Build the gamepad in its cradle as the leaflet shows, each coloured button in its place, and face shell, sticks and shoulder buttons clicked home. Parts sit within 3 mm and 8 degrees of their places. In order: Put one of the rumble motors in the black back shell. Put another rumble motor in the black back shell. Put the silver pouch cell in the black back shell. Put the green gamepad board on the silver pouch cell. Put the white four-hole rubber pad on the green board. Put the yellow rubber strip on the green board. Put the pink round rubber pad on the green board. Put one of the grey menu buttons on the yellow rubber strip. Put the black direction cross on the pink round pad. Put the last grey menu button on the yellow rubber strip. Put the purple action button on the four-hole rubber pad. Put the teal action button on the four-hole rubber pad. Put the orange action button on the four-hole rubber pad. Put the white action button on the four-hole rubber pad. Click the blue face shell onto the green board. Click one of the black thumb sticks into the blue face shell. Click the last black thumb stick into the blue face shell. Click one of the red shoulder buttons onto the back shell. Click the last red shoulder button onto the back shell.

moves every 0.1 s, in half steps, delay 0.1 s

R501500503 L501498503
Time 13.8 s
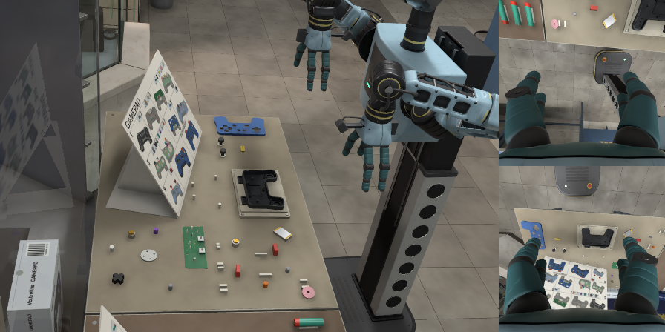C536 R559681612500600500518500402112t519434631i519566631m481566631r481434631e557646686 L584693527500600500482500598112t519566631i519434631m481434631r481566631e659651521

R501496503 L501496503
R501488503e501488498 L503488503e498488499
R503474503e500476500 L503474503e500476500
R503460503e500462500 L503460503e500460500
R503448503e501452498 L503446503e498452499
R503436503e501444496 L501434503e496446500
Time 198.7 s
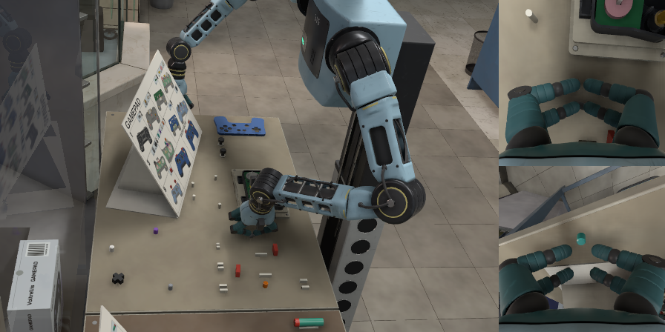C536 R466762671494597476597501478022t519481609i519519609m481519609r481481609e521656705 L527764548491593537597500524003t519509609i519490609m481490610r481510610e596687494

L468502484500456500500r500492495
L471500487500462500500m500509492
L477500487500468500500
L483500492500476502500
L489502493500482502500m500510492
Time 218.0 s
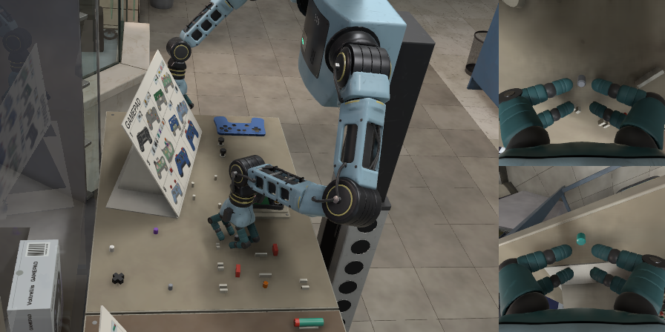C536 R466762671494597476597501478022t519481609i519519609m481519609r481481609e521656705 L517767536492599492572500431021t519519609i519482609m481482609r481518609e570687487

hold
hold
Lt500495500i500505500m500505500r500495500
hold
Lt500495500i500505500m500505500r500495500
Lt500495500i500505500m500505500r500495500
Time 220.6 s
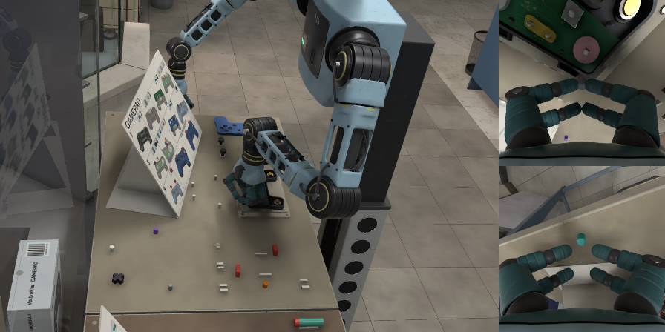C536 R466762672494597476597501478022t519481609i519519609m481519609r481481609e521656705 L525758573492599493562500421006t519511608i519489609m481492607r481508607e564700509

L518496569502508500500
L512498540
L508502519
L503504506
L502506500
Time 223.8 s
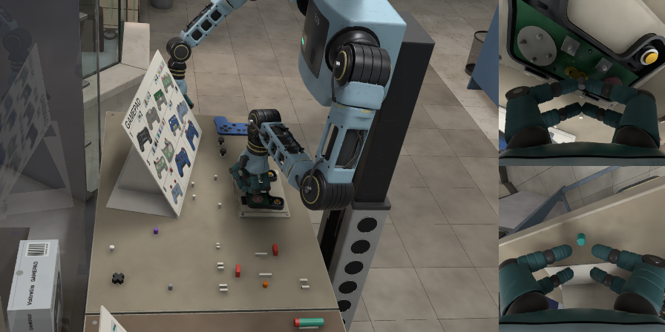C536 R466762672494597476597501478022t519481609i519519609m481519609r481481609e521656705 L527760582491599494559500419006t519511608i519489609m481493607r481507607e564702516

L502504498
Lt500498499i500505497
hold
hold
hold
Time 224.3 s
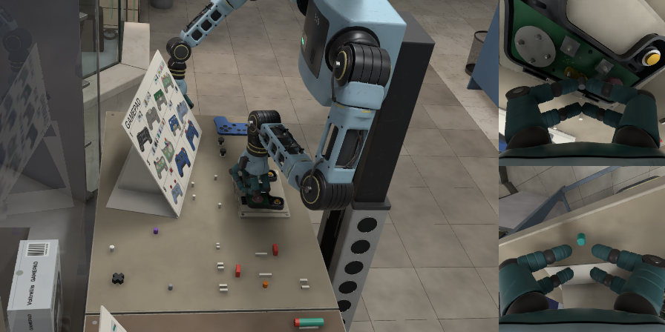C536 R466762671494597476597501478022t519481609i519519609m481519609r481481609e521656705 L527761582491599494559500419006t519511609i519489609m481493607r481507607e564702516

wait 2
L502500498
L502502498t500499499i500503498
Lt500499500i500501499
Lt500501500i500499500m500499500r500501500
Lt500503500i500497500m500497500r500503500
Lt500504500i500496500m500495500r500505500
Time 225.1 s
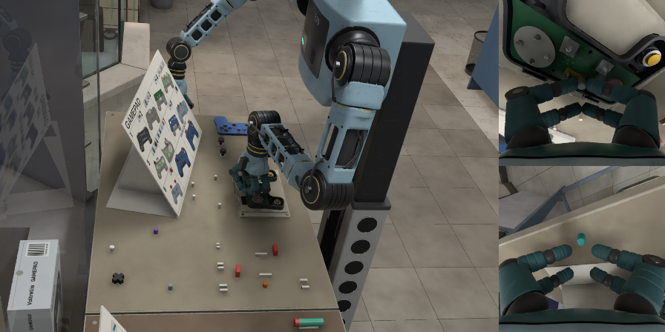C536 R466762671494597476597501478022t519481609i519519609m481519609r481481609e521656705 L527761582491599494559500419009t519513609i519488609m481492607r481508607e564702516

Lm500496500r500504500
Lt500501500m500496500r500503500
Lm500498500r500502500
L502498498
L502494498
L502490498m500499501r500501501
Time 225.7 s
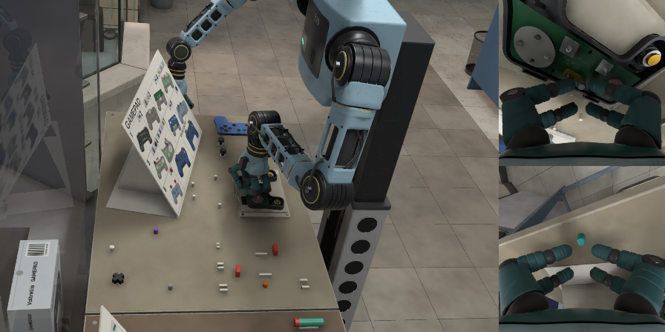C536 R466762671494597476597501478022t519481609i519519609m481519609r481481609e521656705 L527761582491599494559500419014t519515609i519485609m481487607r481513607e564702516

L502484498r500502501
L502478498m500498502r500502502
L500480496
L499486492
L491494477498498502500
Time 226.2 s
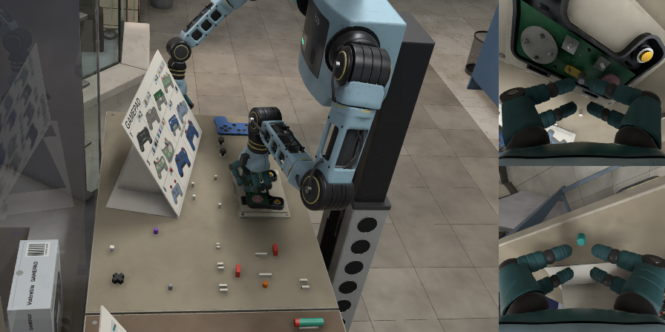C536 R466762671494597476597501478022t519481609i519519609m481519609r481481609e521656705 L527758582491599494559500419014t519515609i519485609m481485609r481515609e564702515

L480498460
L466498432498496504500
L452500408497496506500t500506500i500494500m500494500r500506500
L440500389495496507500t500511502i500489502m500489502r500511502
L433500380495494507500
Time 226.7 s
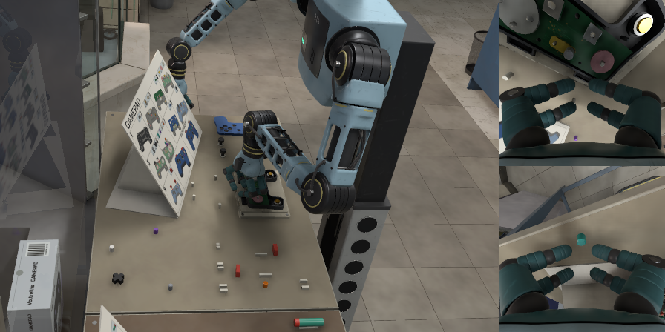C536 R466762672494597476597501478022t519481609i519519609m481519609r481481609e521656705 L521757571489599493561501420020t519518609i519482609m481483609r481518609e563699506

L427500379493494507500
L423500381493494507500
L421500382493494507500t500501500m500498500
L419502384495494507500r500501500
L416502388495494507500
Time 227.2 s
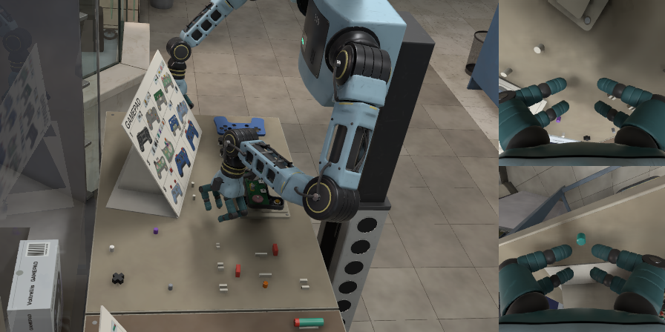C536 R466762671494597476597501478022t519481609i519519609m481519609r481481609e521656705 L506758548485598488563500423036t519526611i519474611m481474611r481526611e562693495

L414500392495494507500
L412500393493494507500
L407498395493492507500
L403498398493492507500
L400498402495494507500
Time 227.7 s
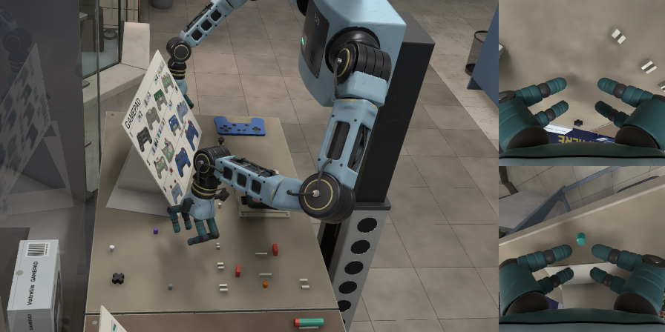C536 R466762671494597476597501478022t519481609i519519609m481519609r481481609e521656705 L486758524482597483567500426036t519526611i519474611m481474611r481526611e556687489

L398500406493494507500
L396500408493494507500
L393500411493494507500
L393500415493494507500
L399500428
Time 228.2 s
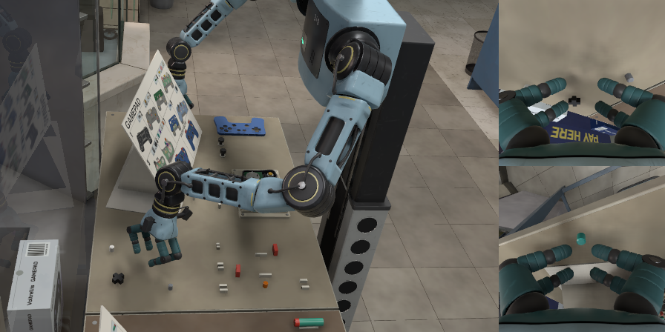C536 R466762671494597476597501478022t519481609i519519609m481519609r481481609e521656705 L466759506479595479570500429036t519526611i519474611m481474611r481526611e547685491

L414498442495496506500
L438498459
L461498473495498506500
L479500488498498504500
L493502495
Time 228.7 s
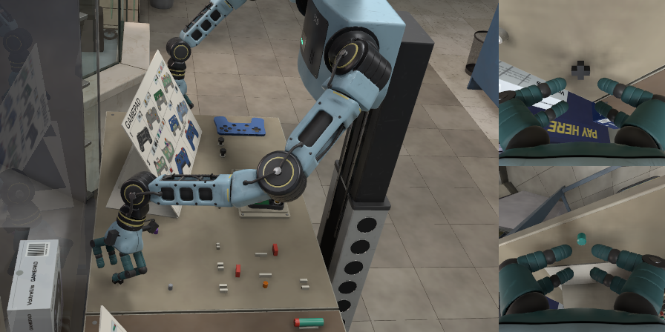C536 R466762671494597476597501478022t519481609i519519609m481519609r481481609e521656705 L449759494477594476572500431036t519526611i519474611m481474611r481526611e535683498

hold
L500504498
hold
L502502500
hold
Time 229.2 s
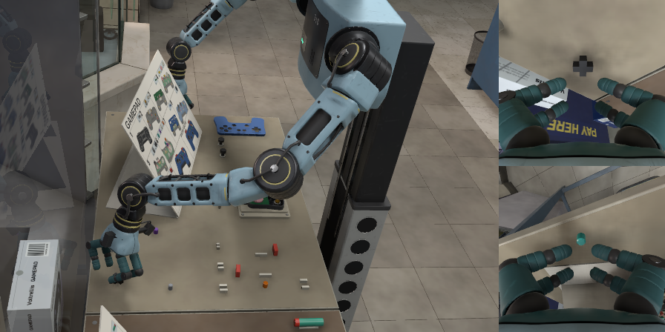C536 R466762671494597476597501478022t519481609i519519609m481519609r481481609e521656705 L448760494476594475573500431036t519526611i519474611m481474611r481526611e533682499

hold
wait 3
L504506498
L506514501
L506520501
L506524501
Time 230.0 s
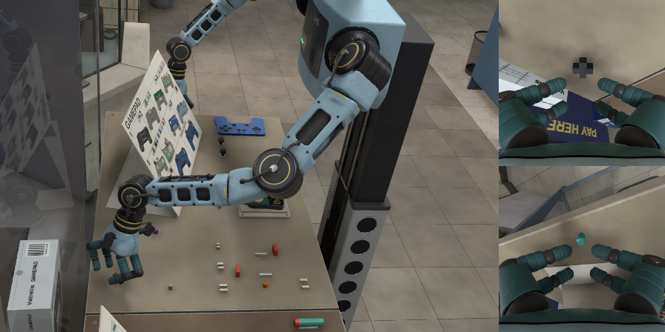C536 R466762671494597476597501478022t519481609i519519609m481519609r481481609e521656705 L448761494476594475573500431036t519526611i519474611m481474611r481526611e533683500

L504522500500500500500
L504520498
L502514498
L502508498
hold
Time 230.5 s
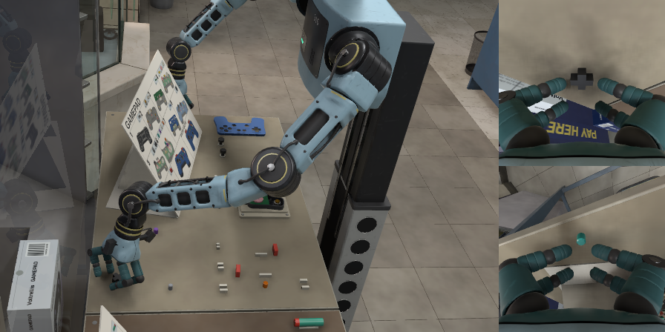C536 R466762671494597476597501478022t519481609i519519609m481519609r481481609e521656705 L448765494476594475573500431036t519526611i519474611m481474611r481526611e532683502

hold
Lt500496498i500504498m500503498r500496498
Lt500492498i500508498r500492498
L502500500t500497499i500503499m500504499r500497499
Lt500495500i500505500m500505500r500495500
Li500503500m500505500r500497500
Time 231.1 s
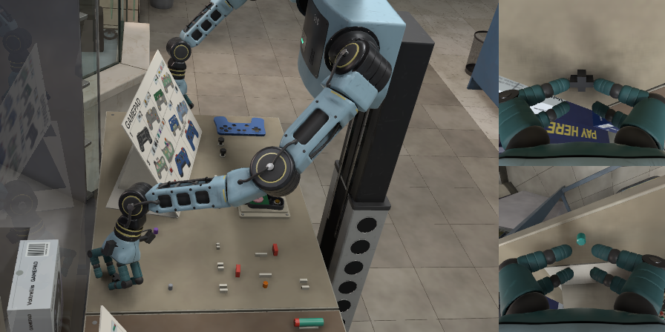C536 R466762671494597476597501478022t519481609i519519609m481519609r481481609e521656705 L448766494477594475573500431026t519521609i519479609m481476609r481521609e532684503

Lt500499499i500502499m500501499r500498499
Lt500498498i500504497m500502498r500497498
Lt500497497i500506496m500504497r500495497
Lt500496497i500507496m500505497r500495497
Lt500495498i500507497m500505498r500495498
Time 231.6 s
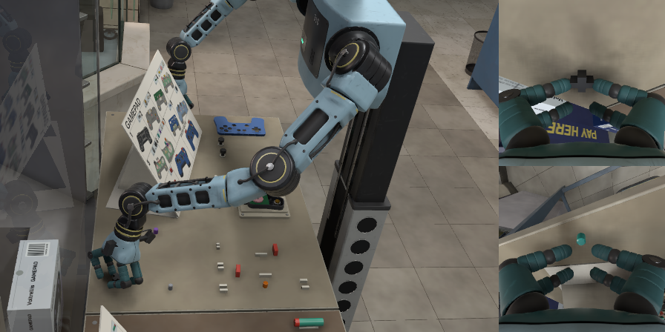C536 R466762671494597476597501478022t519481609i519519609m481519609r481481609e521656705 L448766494476594475573500431023t519519608i519480609m481482607r481516607e532684503

L504496498
L502494498i500507497
L502492498
L502490500m500499500r500501500
L502490500t500497499i500506497m500499501
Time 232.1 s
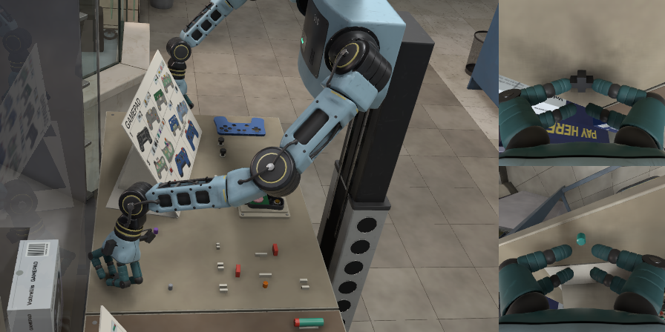C536 R466762671494597476597501478022t519481609i519519609m481519609r481481609e521656705 L448765494476594475573500431022t519519609i519481609m481486606r481513606e532683502

L508492503i500505497m500498501r500502501
L515492512500504500500
L529492525500508500500i500505498e525504477
L549492544500512500500
L571494564500516500500
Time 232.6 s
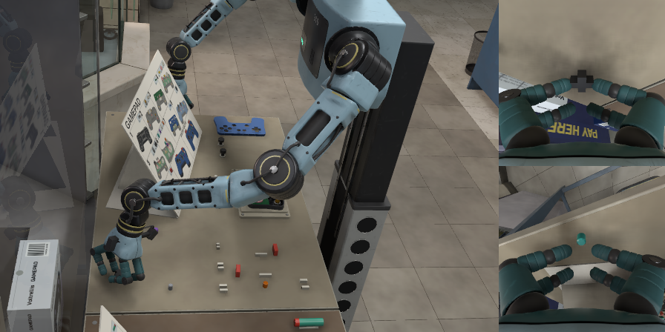C536 R466762671494597476597500478022t519481609i519519609m481519609r481481609e521656705 L450764495476594475571500430022t519519609i519480609m481484607r481514607e535684500

L587492582500520498500
L598492594500524498500
L602492598500526498500
L606492599502526498500
L606492599502526498500
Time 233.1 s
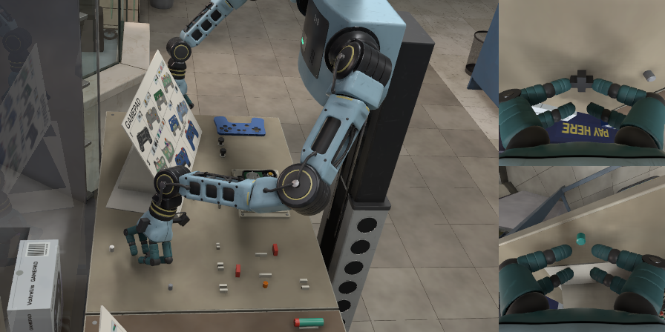C536 R467762671494597476597501478022t519481609i519519609m481519609r481481609e521656705 L468762514472594479559499419023t519519609i519480609m481484607r481514607e550686491

L606490599502526498500
L606490599500526500500
L605488601500526500500
L605490603500526498500
L605490603500526498500
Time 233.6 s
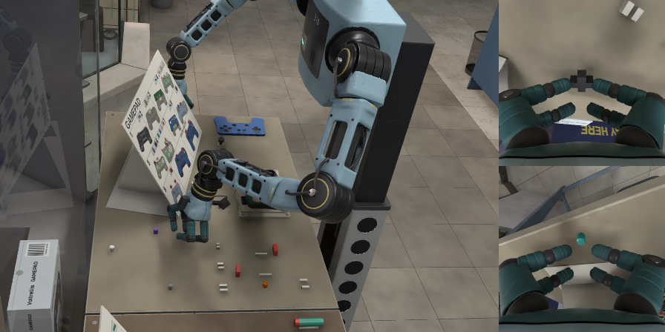C536 R466762671494597476597500478022t519481609i519519609m481519609r481481609e521656705 L490760534469594484543499410023t519519609i519480609m481484607r481514607e559688490

L603490602502526498500
L605488603502526500500e522520523
L605488603502524500500e519524528
L605488603500524500500
L605488601500524500500
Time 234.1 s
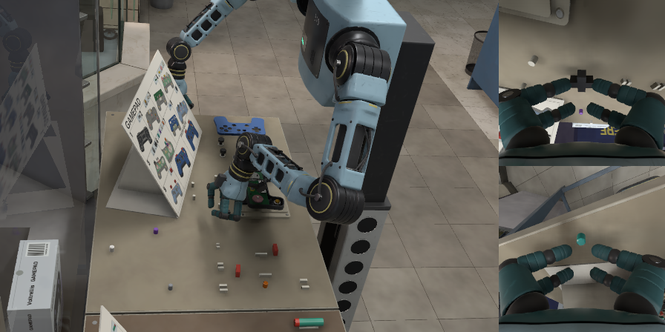C536 R466762671494597476597501478022t519481609i519519609m481519609r481481609e521656705 L511757556467594491526500404023t519519609i519480609m481484607r481514607e564693495

L598490592500524498500
L584492578500520500500
L564496558502516500500
L542498537502510500500
L524500519
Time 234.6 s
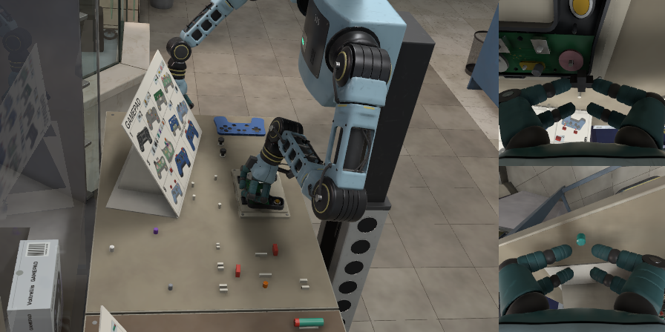C536 R467762672494597476597501478022t519481609i519519609m481519609r481481609e521656705 L527756572466594495513499401023t519519609i519480609m481484607r481514607e568697501

L509504507
L504506500500502498500
L502506500
L502504498
hold
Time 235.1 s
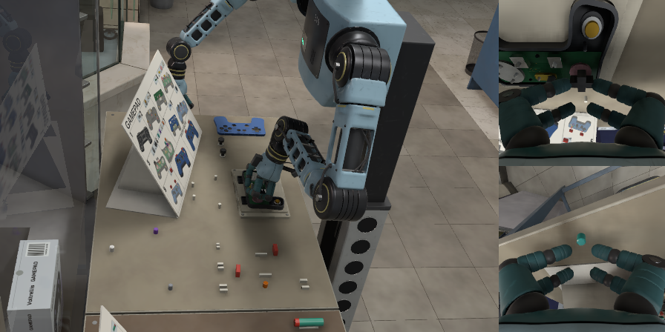C536 R466762671494597476597501478022t519481609i519519609m481519609r481481609e521656705 L530757574467594496510500401023t519519609i519480609m481484607r481514607e568698503

L502502498
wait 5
L500500498
L500502500
L498502500500498502500
L498502500
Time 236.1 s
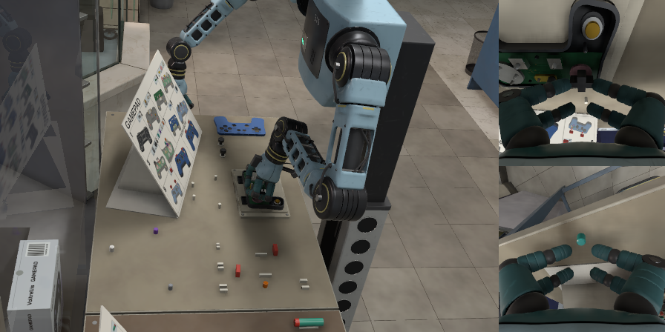C536 R466762671494597476597501478022t519481609i519519609m481519609r481481609e521656705 L529757575467594496510500401023t519519609i519480609m481484607r481514607e568698503

L498504500
L498504500
L498506500
L500506500
hold
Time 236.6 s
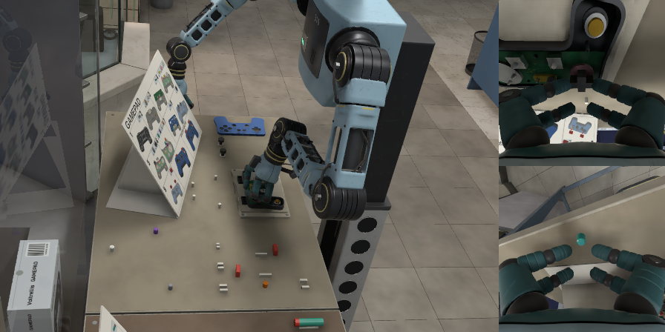C536 R466762671494597476597501478022t519481609i519519609m481519609r481481609e521656705 L529758575466594496511499401023t519519609i519480609m481484607r481514607e568698504

L502502498
hold
hold
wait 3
L502502498
L502504498t500498499i500504497
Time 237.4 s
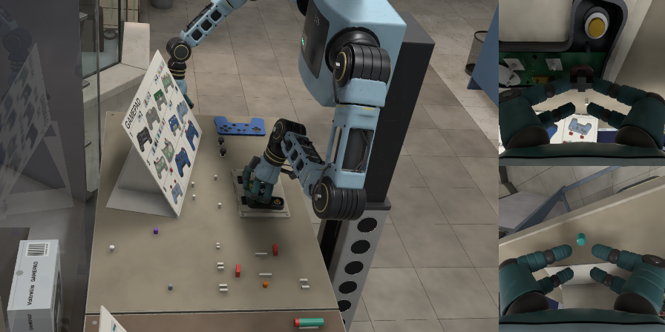C536 R466762671494597476597501478022t519481609i519519609m481519609r481481609e521656705 L529759575466594496511499401023t519519609i519480609m481484607r481514607e568698504

L502504498t500499500i500501499
Lt500501500i500499500m500499500r500501500
Lt500503500i500497500m500497500r500503500
Lt500505500i500495500m500495500r500506500
Lt500506501i500495501m500494502r500508502
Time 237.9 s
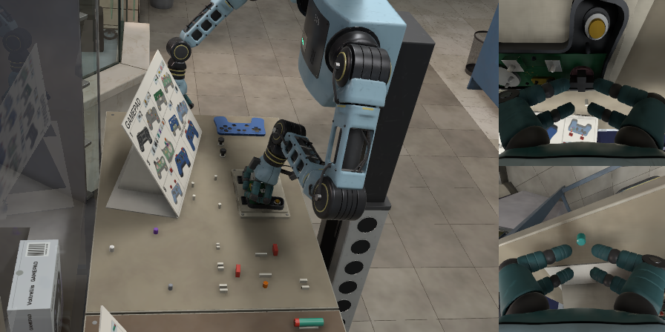C536 R466762671494597476597501478022t519481609i519519609m481519609r481481609e521656705 L529759575466594496511499401028t519522609i519477609m481481607r481517607e568698504

Lt500503500i500497500m500494502r500507502
Li500499500m500496502r500505502
hold
L502496498r500502501
L502490498m500499501
L502482498
